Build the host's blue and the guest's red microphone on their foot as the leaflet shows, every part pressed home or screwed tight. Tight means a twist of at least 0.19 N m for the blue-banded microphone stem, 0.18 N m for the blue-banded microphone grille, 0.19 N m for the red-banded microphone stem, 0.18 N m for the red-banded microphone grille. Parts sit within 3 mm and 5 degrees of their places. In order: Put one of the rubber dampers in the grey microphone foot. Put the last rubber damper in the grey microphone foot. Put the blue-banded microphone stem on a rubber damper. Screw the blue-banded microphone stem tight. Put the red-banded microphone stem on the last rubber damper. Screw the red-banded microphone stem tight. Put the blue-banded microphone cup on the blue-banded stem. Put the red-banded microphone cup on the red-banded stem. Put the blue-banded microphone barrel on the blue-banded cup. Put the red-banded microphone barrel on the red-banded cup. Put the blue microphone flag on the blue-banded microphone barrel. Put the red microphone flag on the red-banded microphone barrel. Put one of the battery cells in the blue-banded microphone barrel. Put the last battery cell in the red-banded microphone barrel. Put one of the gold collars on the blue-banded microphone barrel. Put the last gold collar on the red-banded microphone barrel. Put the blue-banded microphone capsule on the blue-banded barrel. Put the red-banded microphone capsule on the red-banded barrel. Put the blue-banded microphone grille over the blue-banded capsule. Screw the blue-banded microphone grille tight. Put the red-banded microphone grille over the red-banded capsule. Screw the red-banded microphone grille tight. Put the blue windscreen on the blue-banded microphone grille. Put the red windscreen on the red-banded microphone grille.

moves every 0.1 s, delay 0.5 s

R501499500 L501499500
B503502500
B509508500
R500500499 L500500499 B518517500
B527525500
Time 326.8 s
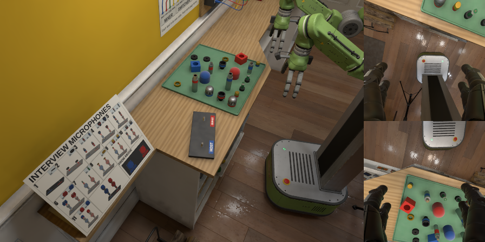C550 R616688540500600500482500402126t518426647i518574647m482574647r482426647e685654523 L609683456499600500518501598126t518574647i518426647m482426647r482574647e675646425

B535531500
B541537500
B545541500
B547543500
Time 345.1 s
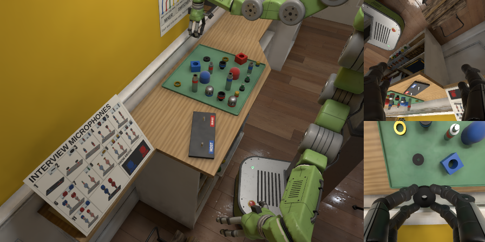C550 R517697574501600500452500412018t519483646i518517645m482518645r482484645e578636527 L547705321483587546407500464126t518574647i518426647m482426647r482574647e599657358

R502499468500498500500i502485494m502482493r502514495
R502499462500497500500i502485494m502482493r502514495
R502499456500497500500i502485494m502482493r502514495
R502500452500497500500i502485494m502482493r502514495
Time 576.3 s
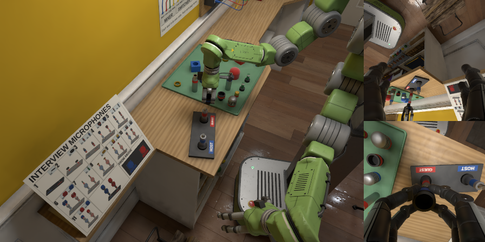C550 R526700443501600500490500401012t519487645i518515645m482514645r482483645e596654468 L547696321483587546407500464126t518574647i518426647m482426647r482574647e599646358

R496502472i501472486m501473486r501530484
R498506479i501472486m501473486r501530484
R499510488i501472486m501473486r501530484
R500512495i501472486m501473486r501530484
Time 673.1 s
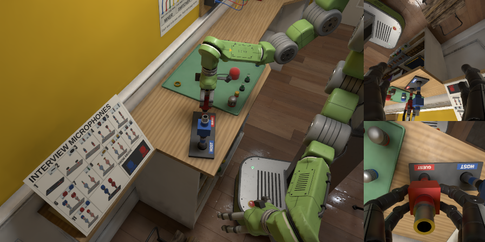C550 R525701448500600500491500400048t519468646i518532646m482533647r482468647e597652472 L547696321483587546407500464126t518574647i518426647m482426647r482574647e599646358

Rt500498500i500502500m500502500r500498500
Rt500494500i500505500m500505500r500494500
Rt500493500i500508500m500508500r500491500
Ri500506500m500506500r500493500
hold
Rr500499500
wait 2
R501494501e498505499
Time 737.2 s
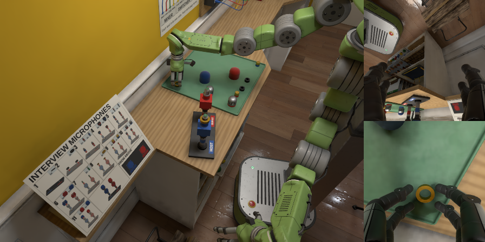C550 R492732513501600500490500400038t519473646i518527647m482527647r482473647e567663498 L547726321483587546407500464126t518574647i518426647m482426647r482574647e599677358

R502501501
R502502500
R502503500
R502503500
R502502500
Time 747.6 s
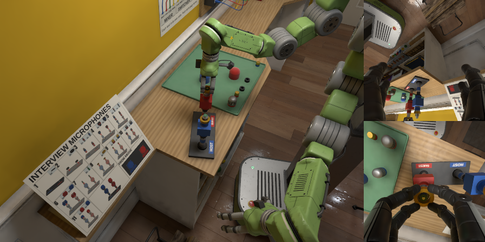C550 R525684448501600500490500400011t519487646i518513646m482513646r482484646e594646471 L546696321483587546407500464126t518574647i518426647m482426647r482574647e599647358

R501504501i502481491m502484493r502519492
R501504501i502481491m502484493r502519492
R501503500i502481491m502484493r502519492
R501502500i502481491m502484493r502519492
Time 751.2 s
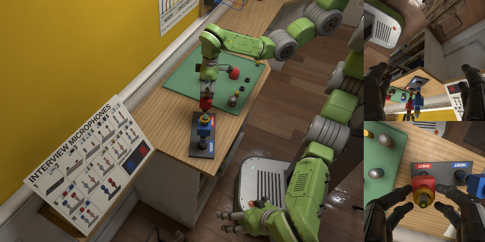C550 R525689447500600500490500400038t518473647i518527646m482526646r482472646e595648471 L546696321483587546407500464126t518574647i518426647m482426647r482574647e599647358

R501485501
R502480501
R503473502
R505472507
R511487521
R517506535
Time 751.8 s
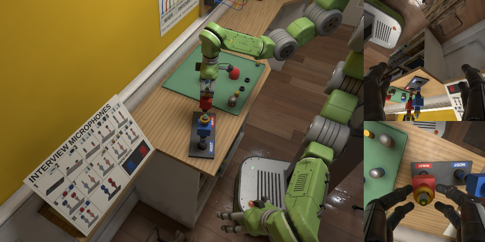C550 R525686447500600500490500400038t518473647i518527646m482526646r482473646e594647471 L546696321483587546407500464126t518574647i518426647m482426647r482574647e599647358

R520516543
R521517544
R521517544
R521517543
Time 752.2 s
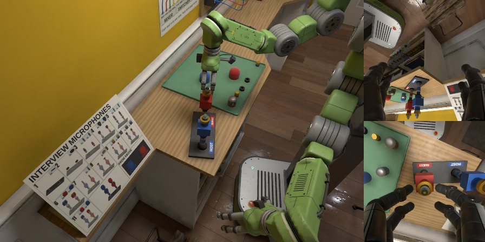C550 R526676449500600500490500400038t518473647i518527646m482527646r482473646e596641472 L546696321483587546407501464126t518574647i518426647m482426647r482574647e599647358

R521518542
R520517542
R521517543
R521517543
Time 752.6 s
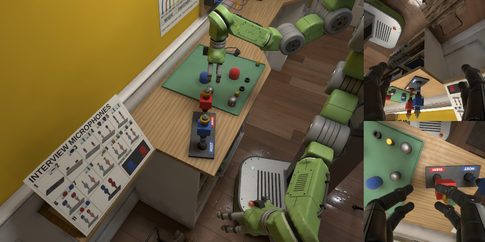C550 R534682467500600499490499400038t518473647i518527646m482527646r482473646e607647480 L547696321483587546407500464126t518574647i518426647m482426647r482574647e599647358

R523517542
R525517541
R528517539
R530516538
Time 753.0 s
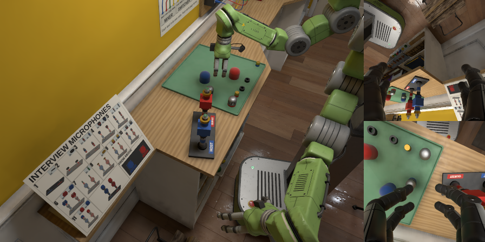C550 R542690486500600499490499400038t518473647i518527646m482527646r482473646e616652485 L546696321483587546407500464126t518574647i518426647m482426647r482574647e599647358

R532515536
R533515535
R533514535
R533513535
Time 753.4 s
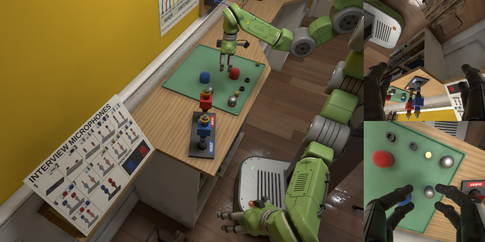C550 R552697503500600499490499400038t518473647i518527646m482527646r482473646e625655486 L546696321483587546407500464126t518574647i518426647m482426647r482574647e599647358

R533514535
R534514535
R534514535
R534515535
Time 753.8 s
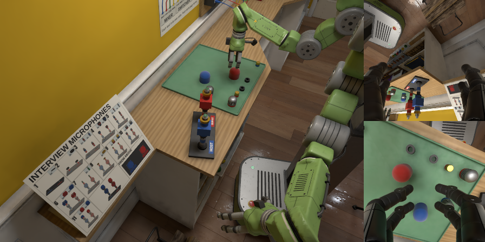C550 R565704519500600499490499400038t518473647i518527646m482527646r482473646e632657484 L546696321483587546407500464126t518574647i518426647m482426647r482574647e599647358

R534514535
R534514535
R533516533
R531518531
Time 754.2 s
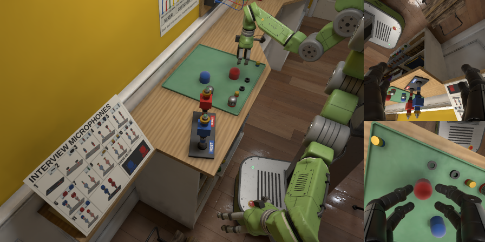C550 R580710534500600499490499400038t518473647i518527646m482527646r482473646e635658483 L546696321483587546407500464126t518574647i518426647m482426647r482574647e599647358

R524521524
R517522518
R509521510
R503519503
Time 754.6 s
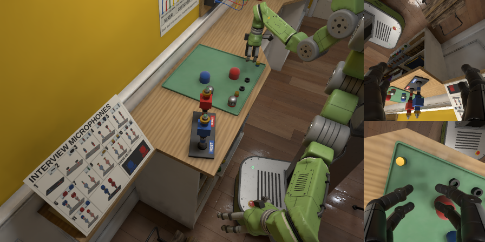C550 R594716549500600499490499400038t518473647i518527646m482527646r482473646e633659485 L547696321483587546407500464126t518574647i518426647m482426647r482574647e599647358

R501514500
R500508500
R501504500
hold
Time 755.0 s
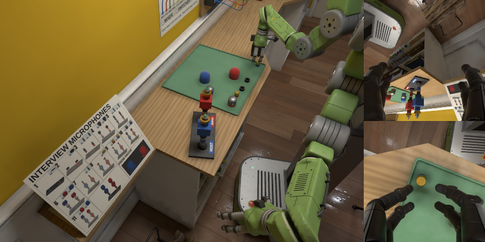C550 R603725558500600499490499400038t518473647i518527646m482527646r482473646e632661488 L547696321483587546407500464126t518574647i518426647m482426647r482574647e599647358

hold
hold
hold
hold
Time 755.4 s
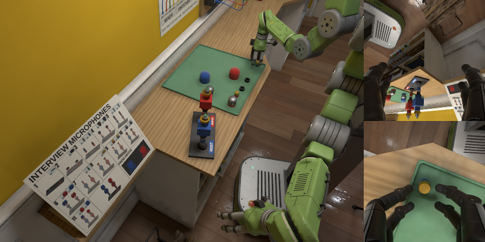C550 R603731558500600500490500400038t518473647i518527646m482527646r482473646e632662488 L546696321483587546407500464126t518574647i518426647m482426647r482574647e599647358

R500500500
hold
hold
R501500500
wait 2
R501502500
R501503500
R501503500
R501503500
hold
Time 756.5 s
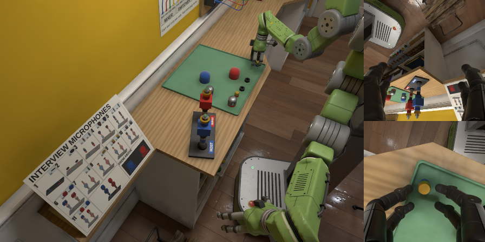C550 R603731558500600500490500400038t518473647i518527646m482527646r482473646e632662488 L547696321483587546407500464126t518574647i518426647m482426647r482574647e599647358

hold
hold
Rt500505500i500495500m500496500r500504500
hold
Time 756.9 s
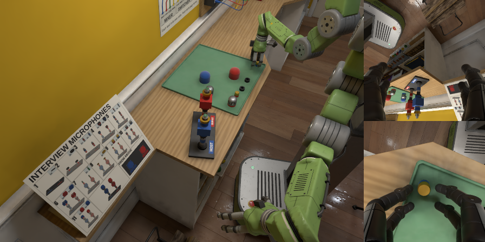C550 R603732558500600500490500400038t518473647i518527646m482527646r482473646e632662488 L547696321483587546407500464126t518574647i518426647m482426647r482574647e599647358

Rt500505500m500496500r500504500
Rt500505500i500495500m500496500r500504500
Rt500505500i500496500m500496500r500504500
Rt500505500i500496500m500496500r500504500
Rt500505500i500495500m500496500r500504500
Rt501500500i500499500m500496500r500504500
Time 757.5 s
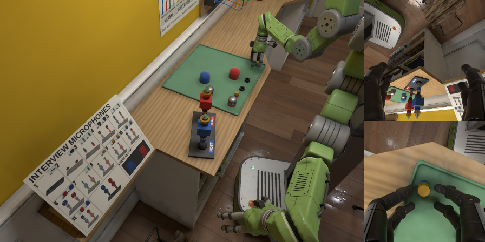C550 R603732558500600500490500400030t518478647i518523646m482523646r482476646e632662488 L547696321483587546407500464126t518574647i518426647m482426647r482574647e599647358

Rt500499500i500501500m500496501r500504501
Rm500496500r500504500
Rm500495500r500505500
Rm500495500r500506500
